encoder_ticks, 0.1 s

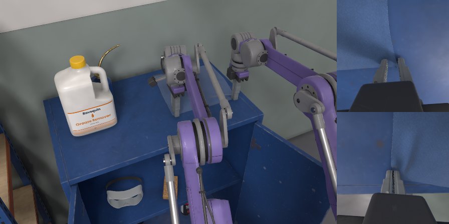R joints 9 39 93 1 80 -94, 604 -274 913, 3 0 -100, 100 -9 3, 2. L joints -18 47 86 -3 81 -78, 619 -24 917, 3 0 -100, -100 9 -3, 20. Torso joints 280. Camera -190 335 1680, 70 -29 -65, -40 -92 -3
2149,2488,3111,2064,2962,978,2,1849,2583,3029,2014,2964,1165,20,280

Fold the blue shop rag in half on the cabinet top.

2149,2491,3114,2064,2961,977,1,1849,2584,3031,2015,2965,1164,20,280
